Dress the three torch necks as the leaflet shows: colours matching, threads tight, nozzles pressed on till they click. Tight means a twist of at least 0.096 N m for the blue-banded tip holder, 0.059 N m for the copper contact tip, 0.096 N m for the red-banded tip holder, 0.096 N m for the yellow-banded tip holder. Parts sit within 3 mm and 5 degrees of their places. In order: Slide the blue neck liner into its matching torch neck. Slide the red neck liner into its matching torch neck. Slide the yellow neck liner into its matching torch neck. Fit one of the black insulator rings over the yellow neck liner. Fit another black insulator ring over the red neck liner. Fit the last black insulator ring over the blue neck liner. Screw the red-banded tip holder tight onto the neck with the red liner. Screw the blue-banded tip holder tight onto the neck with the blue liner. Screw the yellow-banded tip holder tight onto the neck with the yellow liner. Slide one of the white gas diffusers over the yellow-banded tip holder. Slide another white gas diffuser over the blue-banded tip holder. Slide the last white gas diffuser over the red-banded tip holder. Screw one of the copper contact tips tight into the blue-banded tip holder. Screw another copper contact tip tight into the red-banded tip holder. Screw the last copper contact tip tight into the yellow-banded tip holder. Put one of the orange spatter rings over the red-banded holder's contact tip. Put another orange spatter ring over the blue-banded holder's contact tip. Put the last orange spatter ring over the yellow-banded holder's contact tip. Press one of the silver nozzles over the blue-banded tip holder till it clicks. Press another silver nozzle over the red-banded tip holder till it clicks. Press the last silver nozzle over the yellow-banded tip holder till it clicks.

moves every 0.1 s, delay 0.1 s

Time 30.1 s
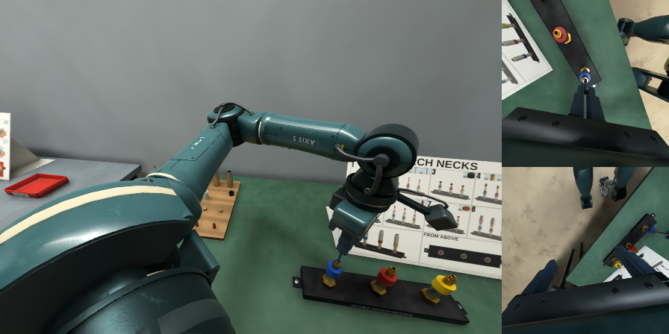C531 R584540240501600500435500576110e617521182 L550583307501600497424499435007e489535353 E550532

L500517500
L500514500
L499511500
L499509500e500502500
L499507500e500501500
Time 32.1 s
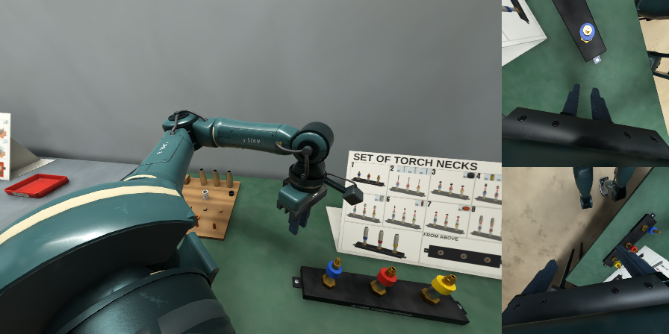C531 R584540240501600500435500576110e617521182 L526586326502600498423500436022e452540354 E550532

L457502537
L457502536
L457501537501500501500
L458501536
L458501537
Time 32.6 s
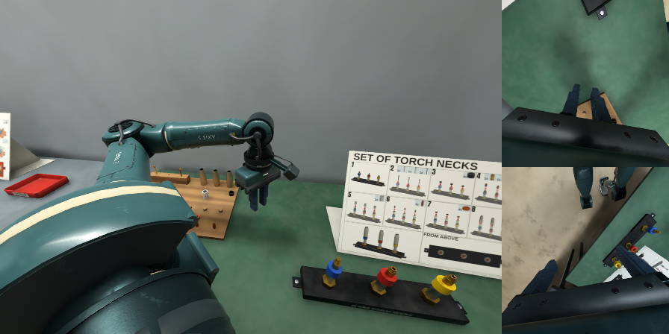C531 R584540240501600500435500576110e617521182 L505587344501600498423500436022e430543345 E550532

L458501537501500501500
L458501537
L457502537
Re500500501 L457502537e482505482
L457501537501500501500e487506486
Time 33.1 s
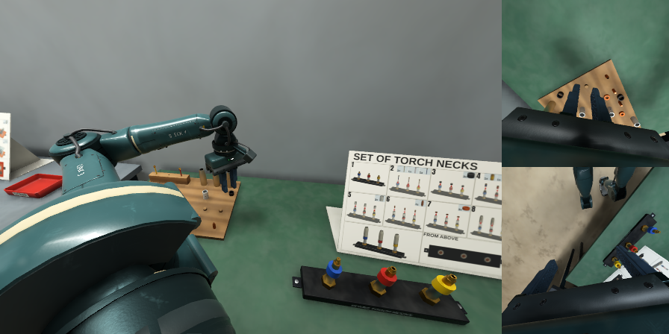C531 R584540240501600500435500576110e617521182 L480588365501600499423500436022e412545331 E550532

L458501537
L457501537
L458501537
L457502538
L457502538
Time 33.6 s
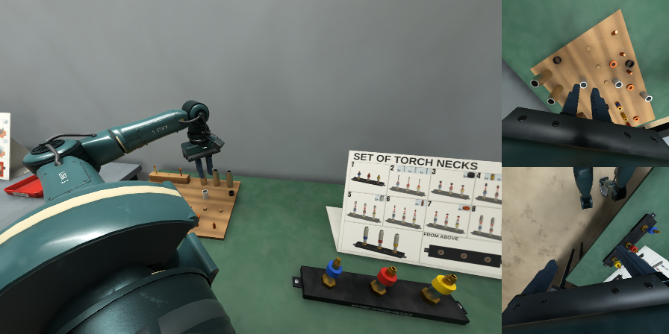C531 R584540240501600500435500576110e617521183 L460588382500600499423500436022e409546328 E550532

L458501537501500501500e506500505
L458501537e509501509
L457501538e511500512
L458502537
L464507532
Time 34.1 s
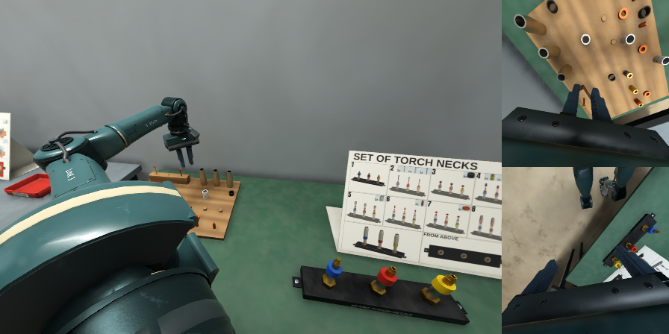C531 R584540240501600500435500576110e617521183 L436589401500600499423500436022e412545331 E550532

L472512525
L485515515
L495515506
L501509501
hold
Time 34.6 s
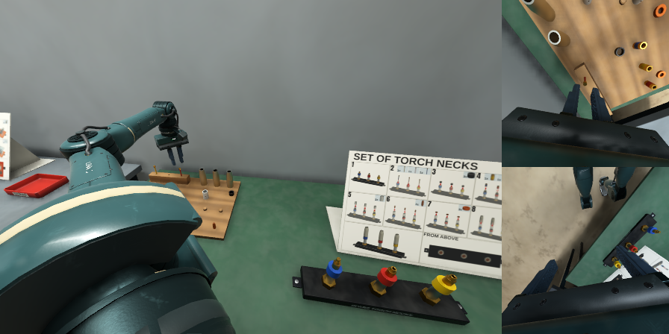C531 R584540240501600500435500576110e617521182 L424595411500600500423500436022e418545336 E550532

hold
hold
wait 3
L500506501
L500512500
L500513500
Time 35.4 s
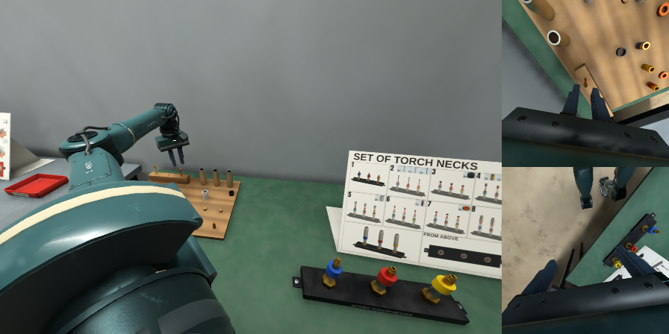C531 R584540240501600500435500576110e617521183 L424596411500600500423500436022e417545336 E550532

L501511500
L500508500
L500505500
L500502500
hold
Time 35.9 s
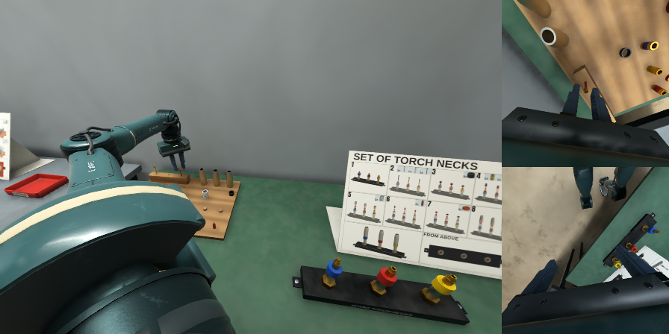C531 R584540240501600500435500576110e617521183 L424601411500600500423500436022e417545336 E550532

hold
L500500500500500500478
hold
hold
hold
hold
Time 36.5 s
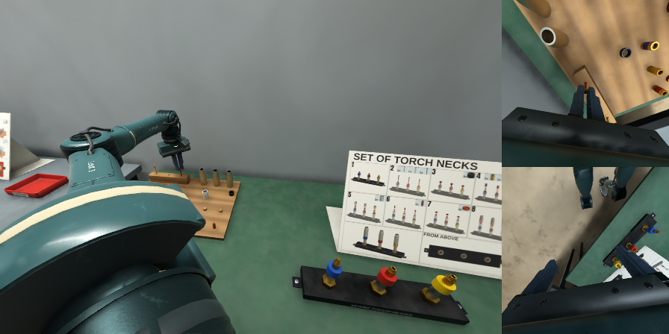C531 R584540240501600500435500576110e617521183 L424602411500600500423500436007e417545336 E550532

hold
L500496500
L500488500
L500479500
L500472501
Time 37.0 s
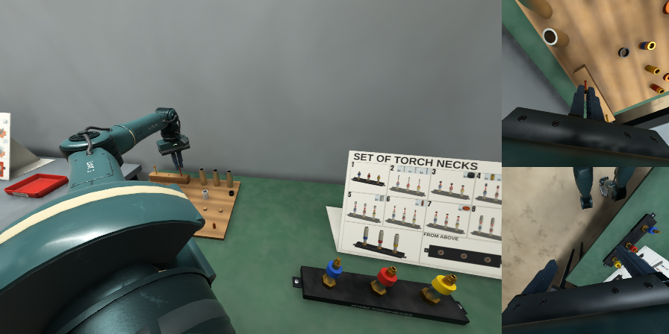C531 R584540240501600500435500576110e617521182 L424598411500600500423500436006e417545336 E550532

L500473501
L501480500
L500489500
hold
L500499500
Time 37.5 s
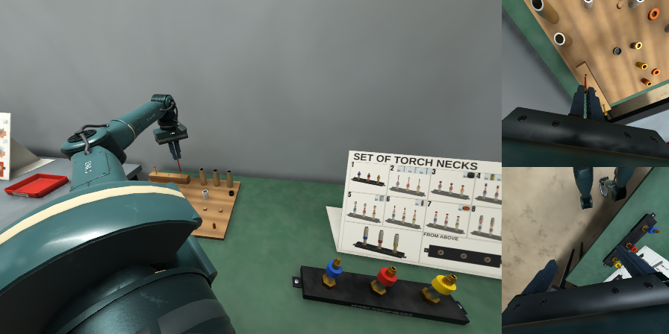C531 R584540240501600500435500576110e617521183 L424588412500600500423500436006e418544337 E550532

hold
hold
L510499495
L523497490
L535495484
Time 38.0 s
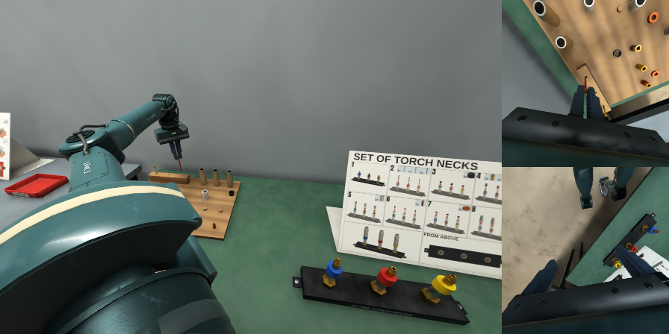C531 R584540240501600500435500576110e617521182 L427588410500600500423500436007e418544337 E550532

L543493480
L548493477
L550492477
L551492477
L551492477
